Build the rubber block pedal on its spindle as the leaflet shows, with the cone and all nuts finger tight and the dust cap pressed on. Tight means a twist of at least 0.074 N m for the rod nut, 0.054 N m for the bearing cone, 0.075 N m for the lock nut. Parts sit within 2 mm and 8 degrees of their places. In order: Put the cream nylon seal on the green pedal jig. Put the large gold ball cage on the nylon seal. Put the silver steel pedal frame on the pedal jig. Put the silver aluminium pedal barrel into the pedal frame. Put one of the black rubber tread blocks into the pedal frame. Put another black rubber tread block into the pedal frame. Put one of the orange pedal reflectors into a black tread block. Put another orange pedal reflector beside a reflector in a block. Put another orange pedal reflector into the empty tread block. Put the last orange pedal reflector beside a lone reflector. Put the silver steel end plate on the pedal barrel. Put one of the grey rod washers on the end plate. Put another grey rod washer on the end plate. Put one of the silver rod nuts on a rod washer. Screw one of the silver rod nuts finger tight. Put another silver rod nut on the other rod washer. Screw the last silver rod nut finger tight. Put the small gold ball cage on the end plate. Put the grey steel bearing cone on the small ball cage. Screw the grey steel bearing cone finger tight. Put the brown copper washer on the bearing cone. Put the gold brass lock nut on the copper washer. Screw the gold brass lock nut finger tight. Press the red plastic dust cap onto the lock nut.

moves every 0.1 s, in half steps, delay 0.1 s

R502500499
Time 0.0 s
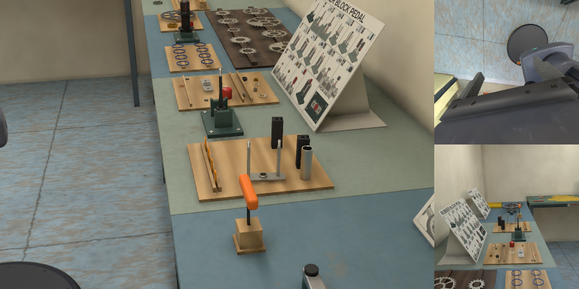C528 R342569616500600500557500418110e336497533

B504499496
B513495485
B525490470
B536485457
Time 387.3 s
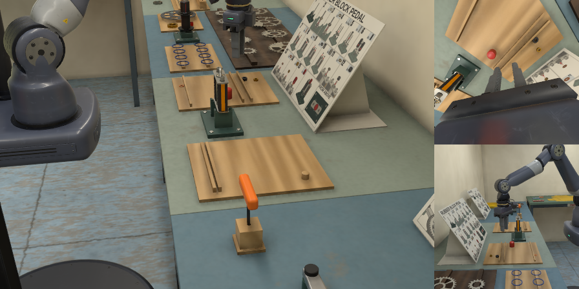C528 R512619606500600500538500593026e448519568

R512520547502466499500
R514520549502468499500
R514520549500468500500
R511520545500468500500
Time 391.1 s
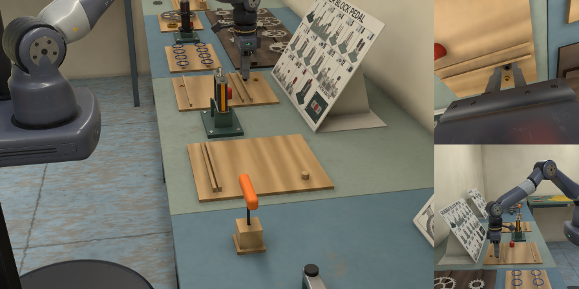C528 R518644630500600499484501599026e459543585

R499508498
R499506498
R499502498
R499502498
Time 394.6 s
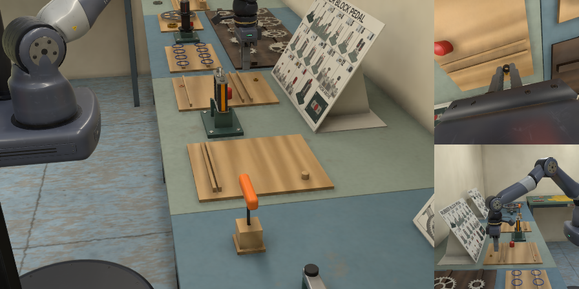C528 R518636630500600500484500599016e458539584

R495452438500508500500
R487456424500510500500
R481460421500510500500
R482458420498508501500
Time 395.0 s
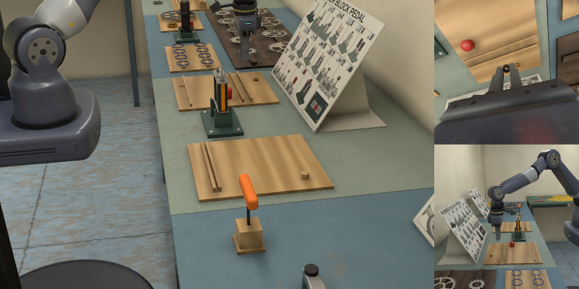C528 R517625619501600500490500599016e454528576

R487456420498508501500
R486456418500510500500
R486460418500510500500
R486460418498510501500
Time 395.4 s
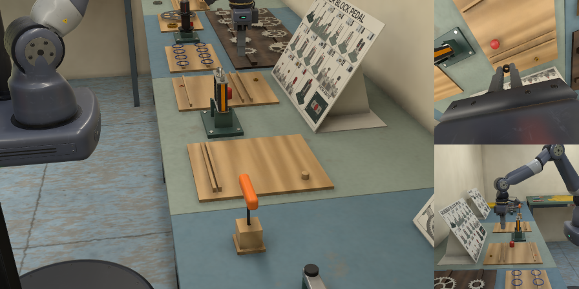C528 R514616601501600500497500600016e448518565

R485458421498510501500
R487460424500508500500
R487462427500508500500
R485470435500508500500
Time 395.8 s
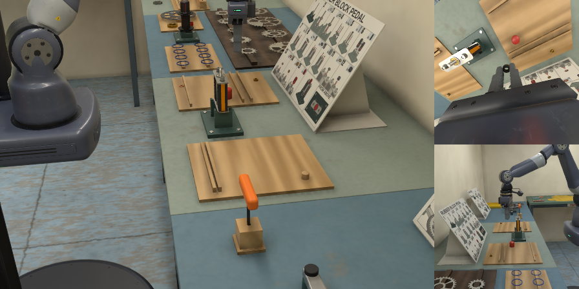C528 R511608584500600500504500600016e441510555

R484480448
R483488456498502501500
R483494461498502501500
R483500463
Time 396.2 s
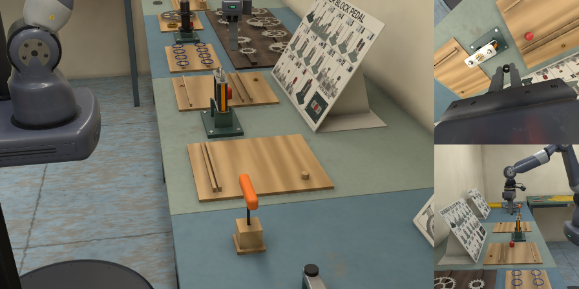C528 R508603572500600500508500600016e435506549

R483504463
R481504465
R481504465
R481502465
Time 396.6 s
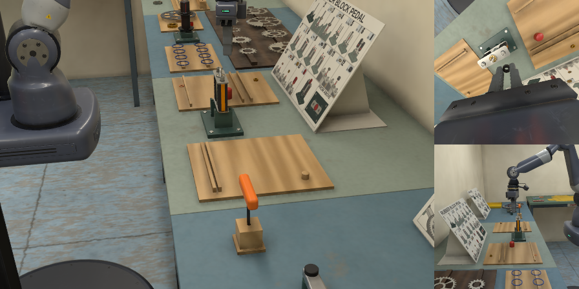C528 R504604564500600500508500600016e432504546

R484502470
R487504477
R491506487
R494508492
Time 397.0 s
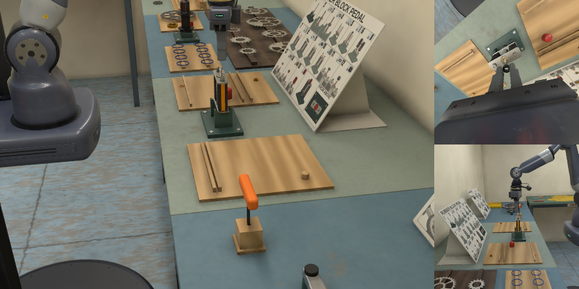C528 R501604558500600500508500600016e429503543

R499508496
R499508498
R500506500
R498506501
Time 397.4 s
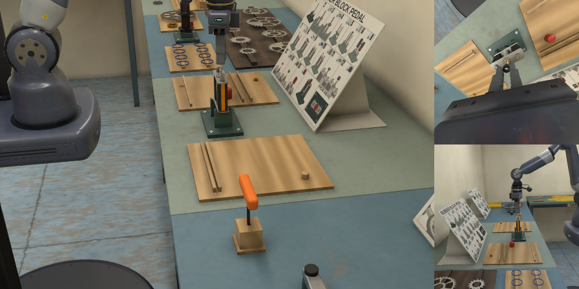C528 R500606557500600500508500600016e430503543

R498506501
hold
R499500498
hold
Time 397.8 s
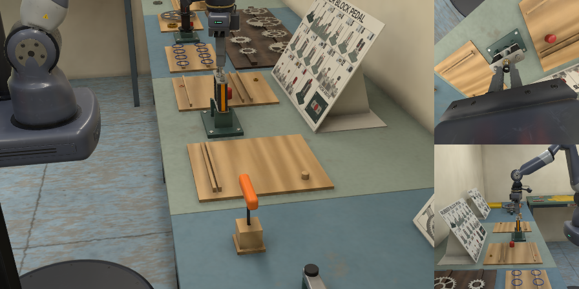C528 R500608557500600500508500600016e430503544

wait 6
R500500500
hold
hold
hold
R496500498
R494500499
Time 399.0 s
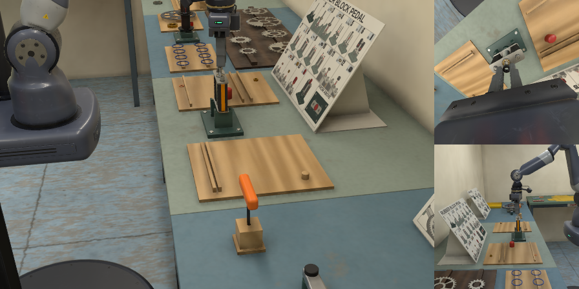C528 R500608557500600500508500600016e431503544

R496502501
hold
hold
R499500498
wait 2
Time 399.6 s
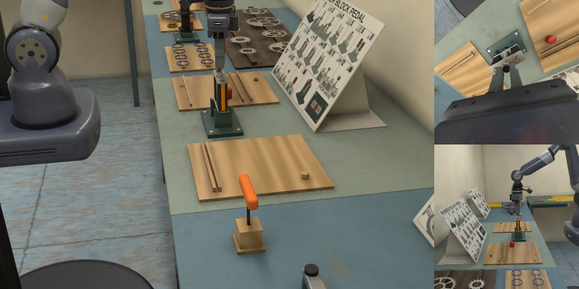C528 R500608557500600500508500600016e430503544

hold
hold
hold
R501498497
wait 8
R499500498
R499502498
R498504497
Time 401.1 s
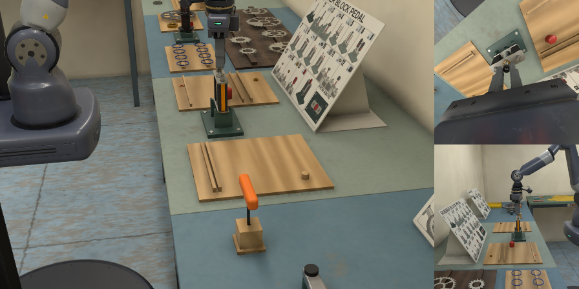C528 R500608557500600500508500600016e431503544

hold
R499502498
R499502498
hold
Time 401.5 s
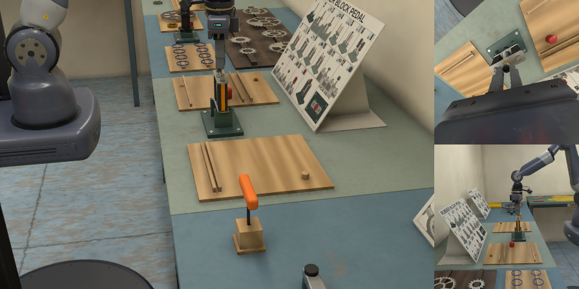C528 R500609557500600500508500600016e431503544

hold
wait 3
R499502498
R500504500
hold
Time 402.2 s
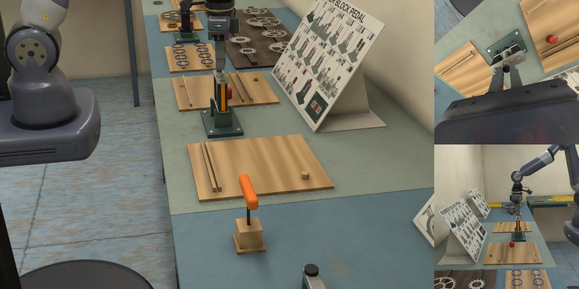C528 R500610557500600500508500600016e431504544

R499502498
hold
hold
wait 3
R500502500
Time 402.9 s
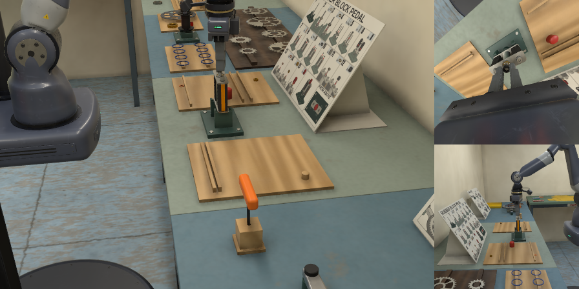C528 R500610557500600500508500600016e432504544

hold
R499504498
hold
R499502498
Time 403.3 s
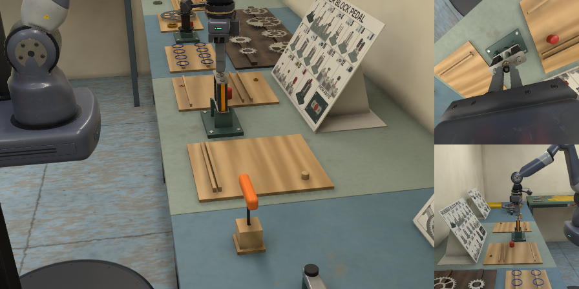C528 R500611557500600500508500600016e432504544

R499500498
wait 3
R499500498
R498502497
R499504498
R497504499
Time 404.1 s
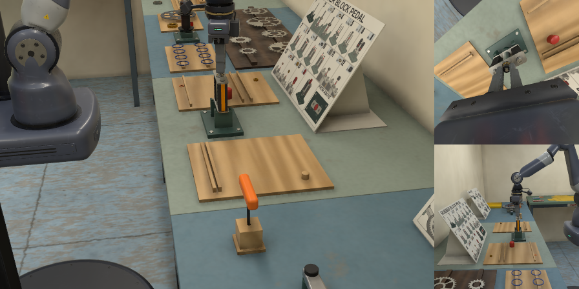C528 R500612557500600500508500600016e432504544

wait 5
R498502497
R498504497
R498506497
R498508497
hold
hold
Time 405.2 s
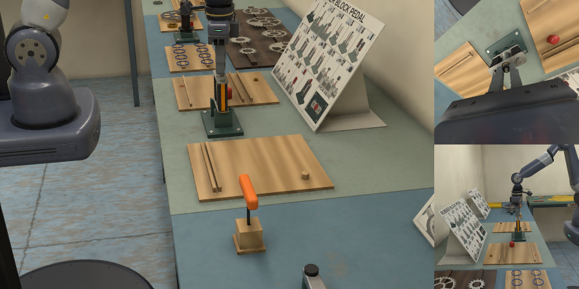C528 R500612557500600500508500600016e433504544

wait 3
R498508497500522500500
R498506497500546500500
R498506497500572500500
R496506498498592501500
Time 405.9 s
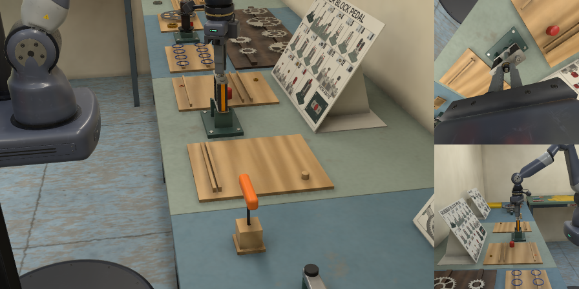C528 R500612557501600500531500595016e432504544

R496506498499600503500
R496506498501600502500
R496506498500602500500
R496506498500602500500
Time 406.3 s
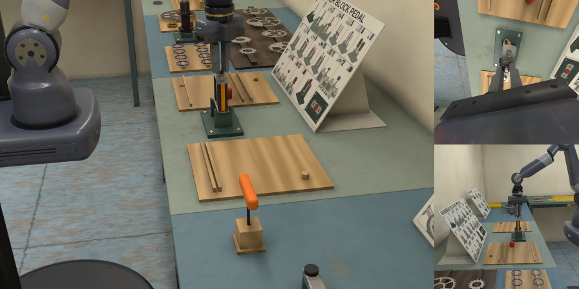C528 R500612557500600500588500548016e432504544

R496506498501602502500
R496504498501602502500
R496504498498600501500
R496504498498600501500
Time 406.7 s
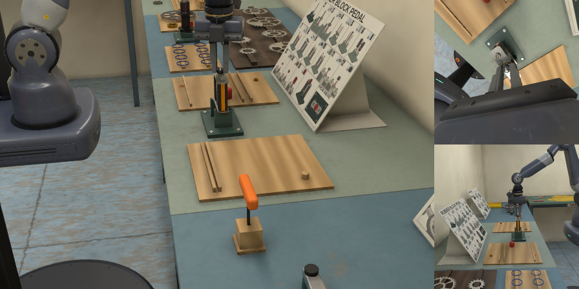C528 R500612557501600500596499474016e432504544

R496504498501602502500
R497506499501604502500
R497506499500602500500
R497506499500602500500
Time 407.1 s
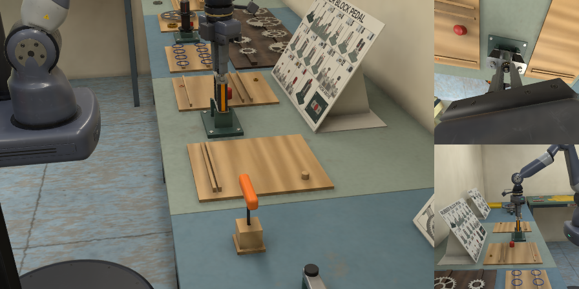C528 R500612557500600500551500414016e432504544

R497506499501600502500
R497504499501600502500
R497506499500602500500
R497506499500602500500
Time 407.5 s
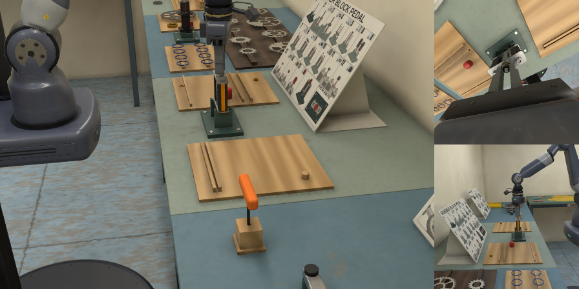C528 R500612557500600500487500401016e432504544

R497506499501602502500
R497506499501602502500
R497506499500602500500
R497506499500602500500
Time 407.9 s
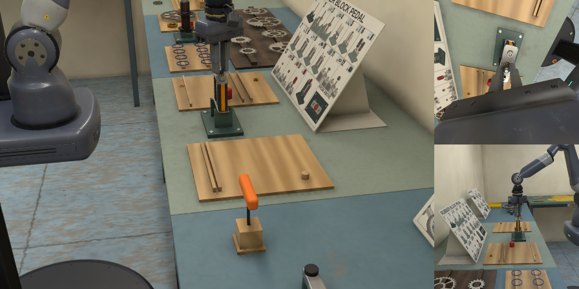C528 R500613557500600500416500446016e432504544

R499506498501602502500
R499506498501602502500
R499506498500600500500
R499504498500600500500
